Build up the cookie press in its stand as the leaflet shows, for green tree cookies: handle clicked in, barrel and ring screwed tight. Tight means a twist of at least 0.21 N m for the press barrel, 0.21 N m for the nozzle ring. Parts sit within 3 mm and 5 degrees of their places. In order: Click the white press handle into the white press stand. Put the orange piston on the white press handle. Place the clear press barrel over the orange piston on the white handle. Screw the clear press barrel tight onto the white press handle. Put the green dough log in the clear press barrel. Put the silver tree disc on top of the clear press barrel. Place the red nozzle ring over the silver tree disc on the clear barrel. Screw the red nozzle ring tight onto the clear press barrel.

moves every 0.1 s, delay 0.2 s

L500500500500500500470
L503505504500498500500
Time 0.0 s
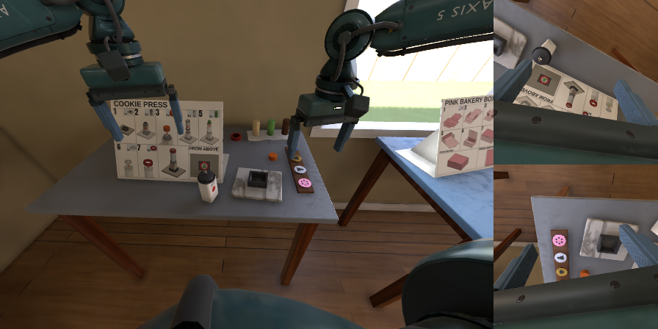C540 R540559330500600499402500478110e595488285 L448546331499600499402499478110e397512279 E487540

L507514509500494500500
L511520513500489500500
L512522514500484500500
L512522514500481500500
L512522515500481500500
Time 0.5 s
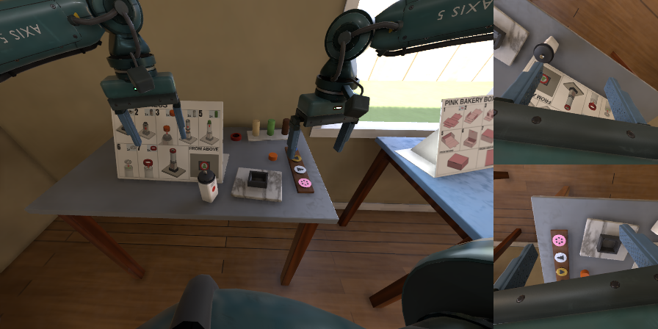C540 R540559330500600499402500478110e595488285 L452553336500600499407499463080e401515282 E487540

L512522515500481500500
L512523514501481500500
L511523513501481500500
L511524513500481500500
L511524513500481500500
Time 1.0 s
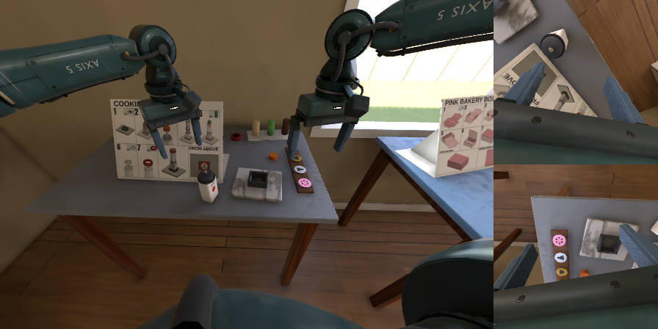C540 R540559330500600499402500478110e595488285 L458566343500600499426499433080e408519288 E487540

L511523513501481500500
L510522512501481500500
L510522512500481500500
L508524510500484500500
L506524507501488500500
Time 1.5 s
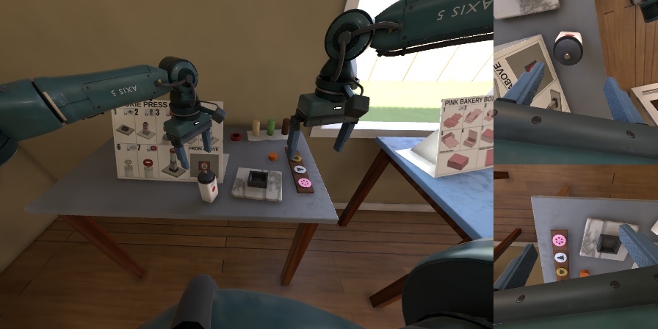C540 R540559330500600499402500478110e595488285 L464578350500600499454499411080e415525293 E487540

L502518503501494500500
L501508501500498499500
hold
hold
L500501500
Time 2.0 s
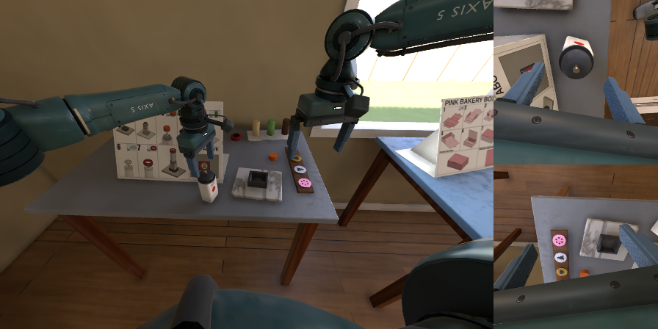C540 R540559330500600499402500478110e595488285 L465586351501600499465499406080e417529294 E487540

L500507499
L501516499
L501523499500501501500
L501527499
L500527499e500511501
L499525499e498509499
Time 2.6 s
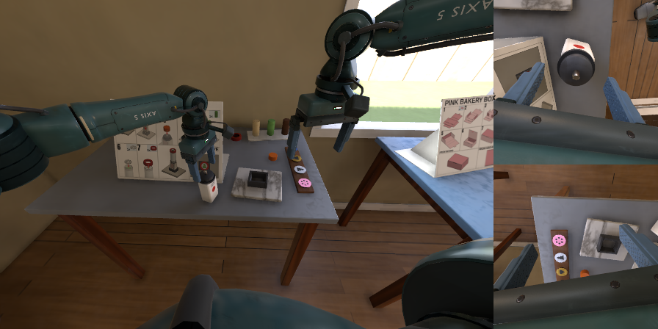C540 R540559330500600499402500478110e596488285 L466593351500600499464499407080e417533295 E487540

L500519500e499507499
L500514500
L500507500
hold
hold
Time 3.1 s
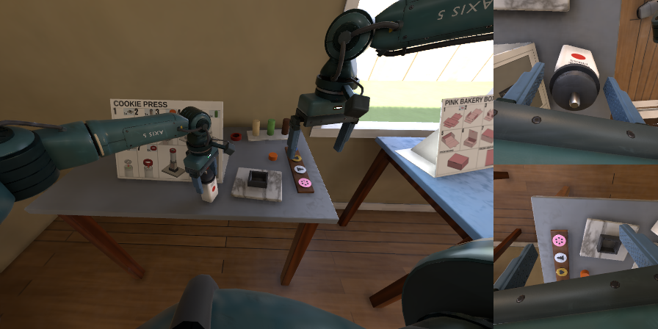C540 R540559330500600499402500478110e595488285 L466604351500600499464499407080e418537295 E487540

L500499500500500500469
hold
hold
hold
hold
hold
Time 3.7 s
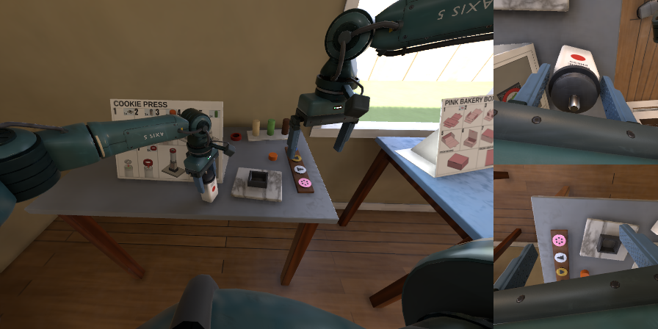C540 R540559330500600499402500478110e595488285 L465604351500600499464499407057e418537295 E487540

hold
hold
L497492496
L493483490500501500500
L485478477501503499500
L477480463500504499500
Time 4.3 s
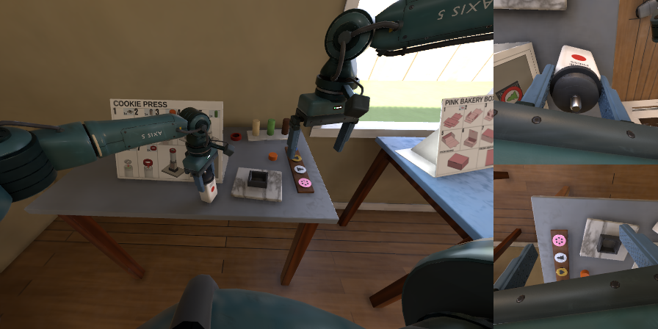C540 R540559330500600499402500478110e595488285 L464601349500600499464499407056e415535294 E487540

L473483456500505500500
L472485454499505500500
L471488453499506500500
L471489453499506500500
L470491453500506500500
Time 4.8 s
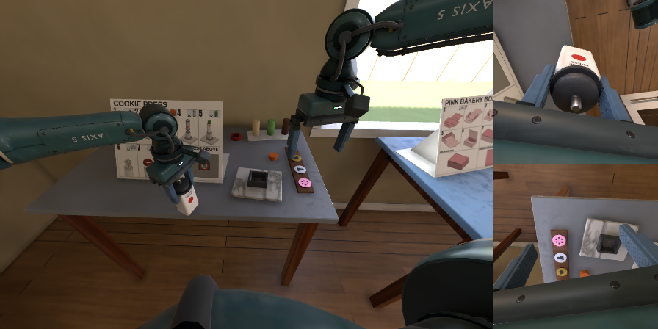C540 R540559330500600499402500478110e596488285 L450593327501600499455500411055e392529280 E487540

L470491454500505500500e467495460
L470492453499505500500e469497457
L473493456499505501500e472500457
L478494465499504501500e480501464
L484494476e487499473
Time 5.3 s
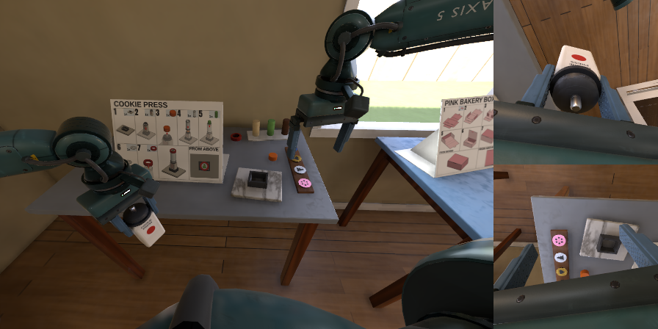C540 R540559330500600499402500478110e596488285 L435589302500600500447500415056e374528258 E487540

L492496488500501500500
hold
hold
hold
hold
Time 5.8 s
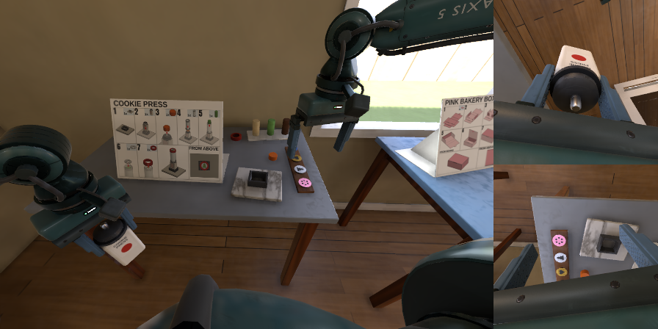C540 R540559330500600499402500478110e596488285 L430587295500600499445500417056e370528250 E487540

R500497500e500497500 Le500499500
R500493500e500492500 Le500496501
R500489500e500488500 L500500500e500493501
R500486500e500485500 Le500491501
R500484500e500483500 Le500489502
R500482500e500482500 L500498500e500488502
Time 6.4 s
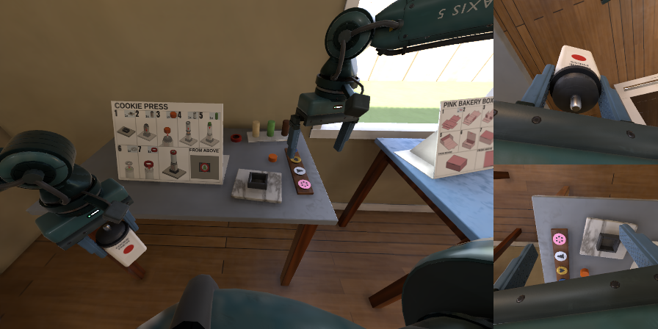C540 R540559330500600499402500478110e595487285 L430591296500600499445499417056e370529251 E487540

R500484499e501483500 Le500489502
R500486500e501485500 Le500491502
R500490500e500489500 Le500493501
R501494500e500494500
hold
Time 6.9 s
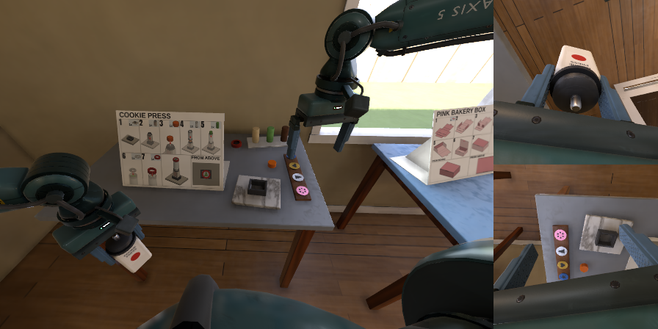C540 R539559330500600499402500478110e595488285 L430600296500600499445500417056e370533252 E487540

L500498500
hold
R500500500
hold
B501501498
B502502492
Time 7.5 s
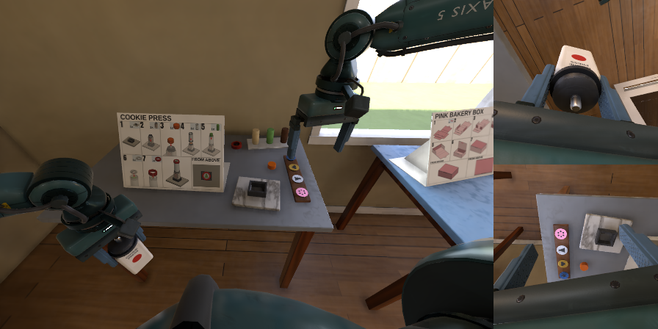C540 R540559330500600499402500478110e596488285 L430601296500600499445499417056e370533252 E487540

B505504482
B508507472
B511509463
B514511455
B516513447
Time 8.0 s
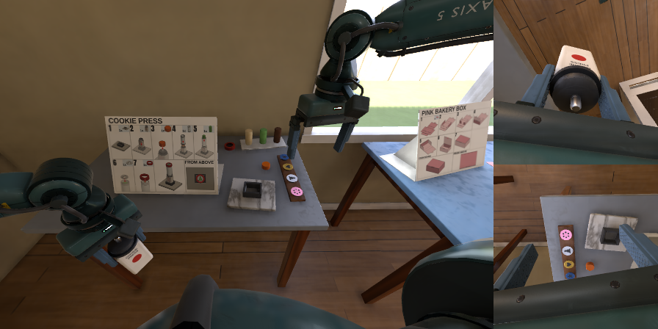C540 R540559330500600499402500478110e596488285 L430601296500600499445499417056e370533252 E487540

R500500500 B518514440
B520515435
B522517430
B523518424
B524518422
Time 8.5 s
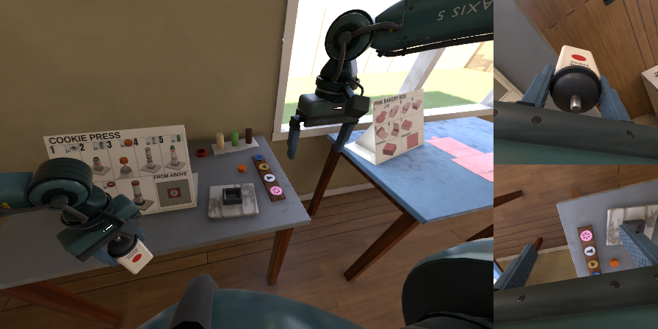C540 R540559330500600499402500478110e595488285 L430601296500600499445499417056e370533252 E487540

B525518420
B525519419
B525519419
B524519420
B523517424
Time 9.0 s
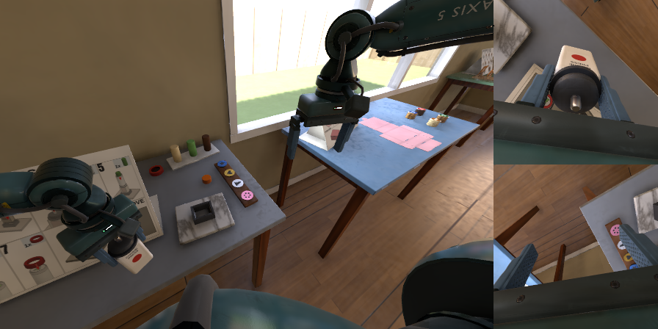C540 R540559330500600499402500478110e596488285 L430601296500600499445499417055e371533252 E487540

B522517427
B521516431
B519515438
B518513443
B515512451
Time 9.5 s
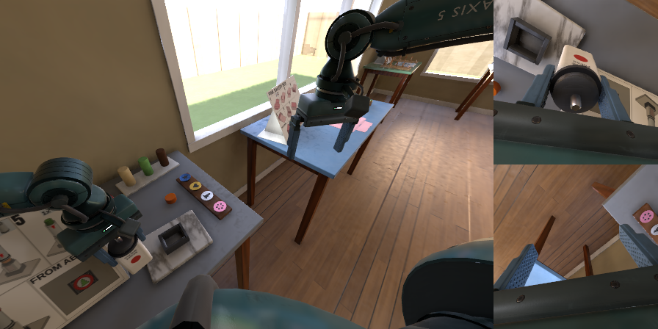C540 R540559330500600499402500478110e596488285 L430601296500600499445499417055e371533252 E487540

B512510459
B509508468
B507506476
B504503486
hold
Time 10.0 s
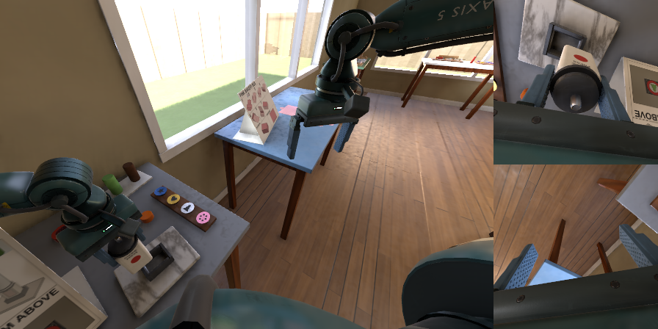C540 R540559330500600499402500478110e596488285 L430601296500600499445499417055e370533252 E487540

hold
hold
hold
hold
hold
E504500
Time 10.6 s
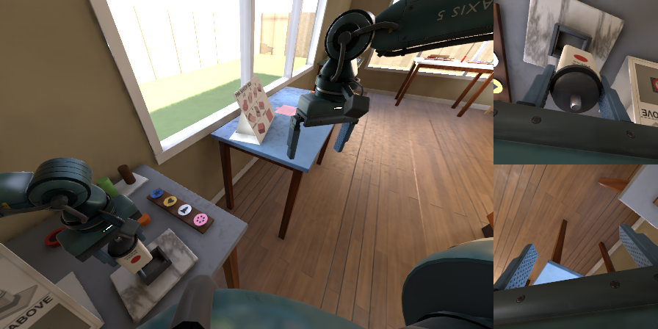C540 R540559330500600499402500478110e596488285 L430601296500600499445499417055e370533252 E487540

E522501
E551502
E586503
E615504
E633505
E638506
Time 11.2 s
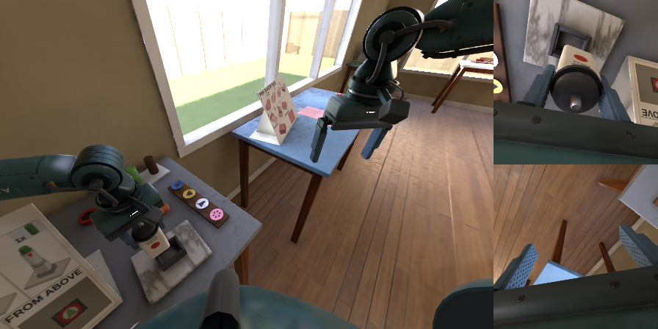C541 R562559317500600499400500501110e606488261 L448600310500600499427499432055e379533281 E500540

E626505
E602504
E566503
hold
hold
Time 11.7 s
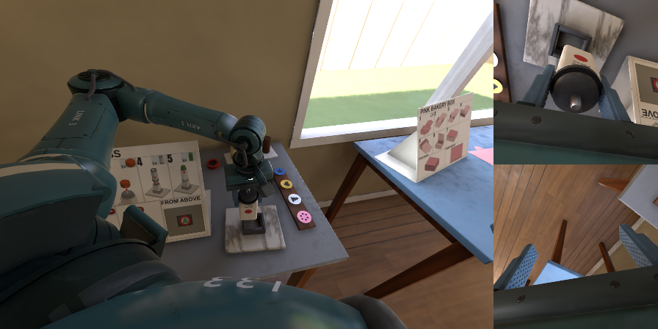C542 R603559259499600500422500563110e603487188 L508600324499600500400499491055e437532344 E539542

hold
hold
hold
hold
L504503497500503500500
L507507495500506500500
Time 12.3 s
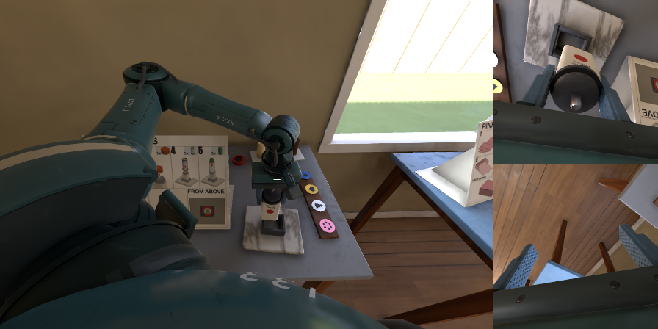C542 R605558251499600500427500569110e600487180 L516600323499600500400499499055e446532348 E543542

L508508494500507500500
L508506494499506500500
L505503497499504500500
L502500499
hold
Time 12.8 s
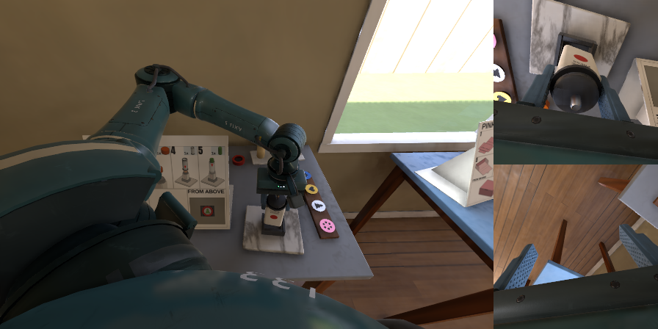C542 R605558251499600500427500569110e600487180 L519603320499600499400499509055e451534349 E543542

hold
L500500499501496500500
L500502499501493500500
L499506499500495500500
L500511500
L500514500
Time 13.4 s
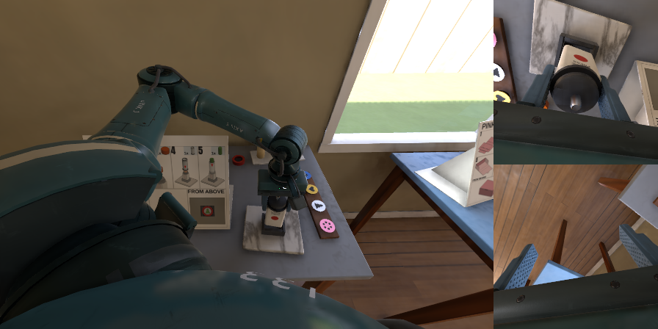C542 R605558251499600500427500569110e600487180 L519604320499600500400499503055e452534349 E543542

L500515500
L499519500
L498521501
L499513501
L499508500
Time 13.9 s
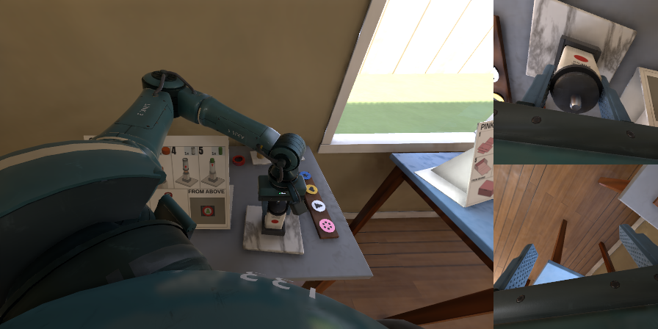C542 R605559251499600500427500569110e600487180 L519611320500600499400500501055e452538349 E543542

hold
L499505499
hold
hold
L500499500500500500500
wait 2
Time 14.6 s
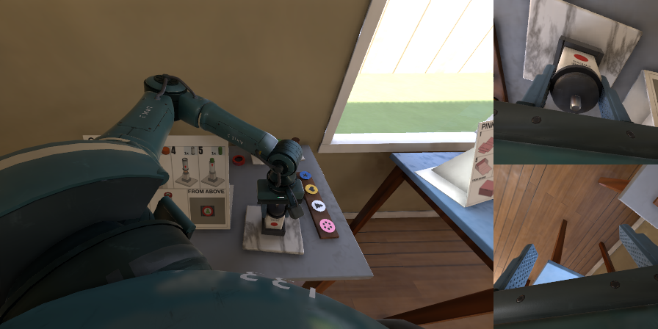C542 R605558251499600500427500569110e600487180 L520612321500600499400500501055e453538349 E543542

hold
L500500500500500500517
hold
hold
hold
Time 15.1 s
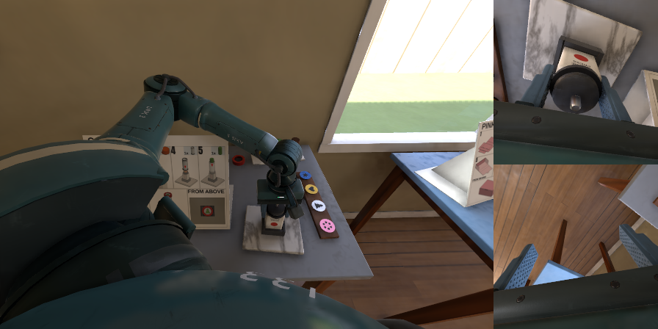C542 R605558251499600500427500569110e600487180 L519612320500600499400500501066e453538349 E543542

L500497500
L499488499500501501500
L499475499
L500460499
L504458505502497500492
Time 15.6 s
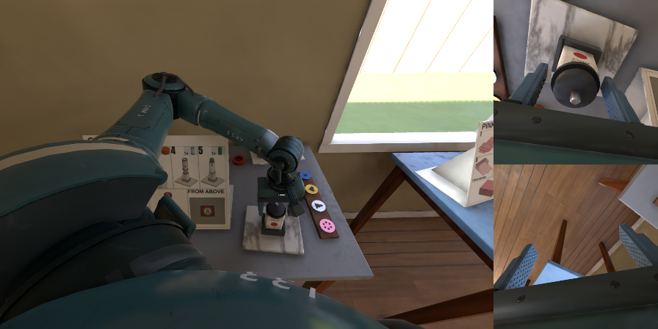C542 R605558251499600500427500569110e600487180 L519607320500600499400500502072e452536349 E543542

L513475520506488501500
L520496533509479502500e520490501
L522508538512473503500e529495501
L520514538514471504500e535500500
L518518538514470506500
